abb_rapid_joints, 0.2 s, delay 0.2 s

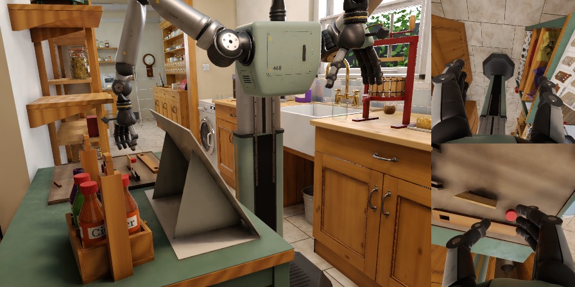R joints 21 136 -131 116 10 16 -138, -126 -592 939, 1 0 -100, -92 -39 -1, 46, tips 0 -32 145, 23 30 147, 0 31 147, -23 31 147. L joints 128 3 -105 90 -77 38 -94, 483 -41 1176, 0 0 -100, 0 -100 0, 126, tips 0 76 145, 23 -74 147, 0 -74 147, -23 -74 147. Torso joints 779. Base. Camera 1169 -717 1227, -91 35 -23, 37 93 -5
T_ROB_R: MoveAbsJ [20.6,135.7,-131.1,116.5,10.4,16.3,-138.4], vmax, fine, tool0;
T_ROB_R: g_MoveTo 45.6;
T_ROB_R: Set_thumb [0.0,-32.1,144.9];
T_ROB_R: Set_index [23.0,30.5,147.0];
T_ROB_R: Set_middle [0.0,31.2,146.8];
T_ROB_R: Set_ring [-23.0,31.0,146.6];
T_ROB_L: MoveAbsJ [127.6,3.3,-105.3,89.8,-77.3,37.7,-94.3], vmax, fine, tool0;
T_ROB_L: g_MoveTo 126.1;
T_ROB_L: Set_thumb [0.0,75.7,144.9];
T_ROB_L: Set_index [23.0,-74.1,146.5];
T_ROB_L: Set_middle [0.0,-74.1,146.5];
T_ROB_L: Set_ring [-23.0,-74.1,146.5];
Set_torso [779.5];
Set_base [0.0,0.0,0.0];

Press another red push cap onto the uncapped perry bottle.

T_ROB_R: MoveAbsJ [25.3,131.5,-139.2,114.5,14.4,13.2,-139.0], vmax, fine, tool0;
T_ROB_R: g_MoveTo 45.5;
T_ROB_R: Set_thumb [0.0,-32.0,144.8];
T_ROB_R: Set_index [23.0,30.7,147.0];
T_ROB_R: Set_middle [0.0,30.5,146.7];
T_ROB_R: Set_ring [-23.0,30.6,146.6];
T_ROB_L: MoveAbsJ [127.6,3.2,-105.4,89.8,-77.2,37.6,-94.3], vmax, fine, tool0;
Set_base [0.1,-0.1,0.0];
